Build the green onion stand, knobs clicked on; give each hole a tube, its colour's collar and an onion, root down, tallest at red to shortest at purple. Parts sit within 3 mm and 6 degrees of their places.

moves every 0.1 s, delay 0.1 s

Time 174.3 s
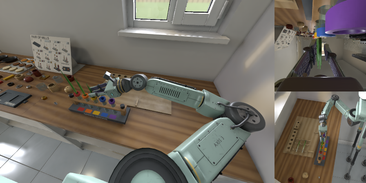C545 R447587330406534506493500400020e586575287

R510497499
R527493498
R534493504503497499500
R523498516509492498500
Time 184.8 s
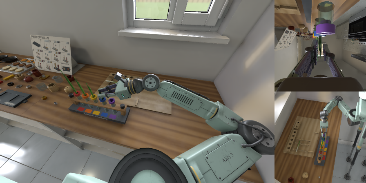C545 R460586326406534506493500400020e592583275

hold
hold
R510497500
R527493499
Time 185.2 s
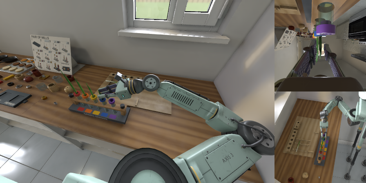C545 R461586326406534506493500400020e592584273

R531489503503497500500
R519486511509491499500
R506489518515484497500e488509532
R502497520521478496500e483510541
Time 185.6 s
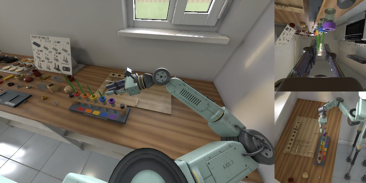C545 R470581330407536499506512401020e591591275

R502504520525475496500e479512543
R502509522526474496500e476511543
R502511524526474496500e475504541
R503511525526474496500
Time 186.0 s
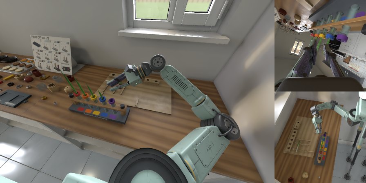C545 R471584339413545480542545421020e581595293

R504511525526474495500
R503512525526474495500
R503512526527474495500
R504512526527474495500e476486526
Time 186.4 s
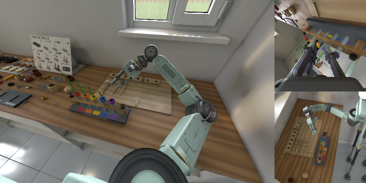C545 R473589350426560468568564464020e570592307

R504511526527474495500e478484522
R503512526526475496500e478485520
R503512527527474496500e480487517
R504512526526475495500e482487514
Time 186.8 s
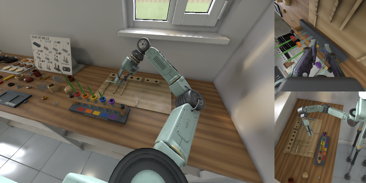C545 R474594361442576469575564517020e560586316

R504511527527475495500e486488513
R504511527527475495500e488489508
R504512527527474495500e492492507
R504511527527474496500
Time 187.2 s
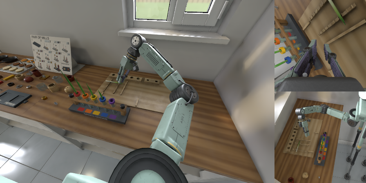C545 R476599372458589482562543565020e554582320

R503511525526474496500
R503510523527474496500
R501513521524477496500
R500518522519483497500e503506498
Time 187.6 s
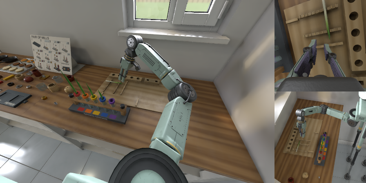C545 R477603383466594502534511593020e554583321

R498517518512489498500
R499509509
R500501502501499500500
hold
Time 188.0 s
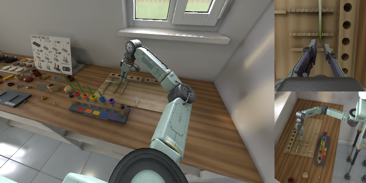C545 R477608387467594508524500597020e554584321

hold
R492512501
R486524503
R488527502
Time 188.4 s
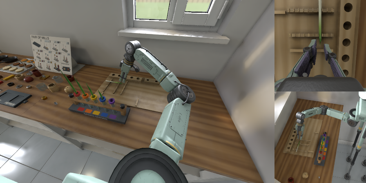C545 R474613388467594508524500597020e552587321

R496521501
R500511500
R500504500
hold
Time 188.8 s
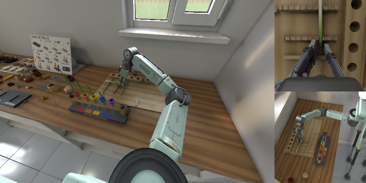C545 R473618388467594508524500597020e552590321

R500500500500500500489
hold
hold
hold
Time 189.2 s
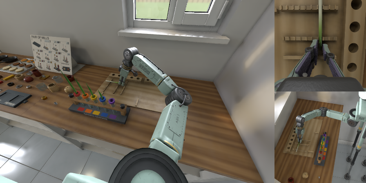C545 R473618388467594508524500597009e552590321

R500500500500500500497
hold
hold
R500485500e499489502
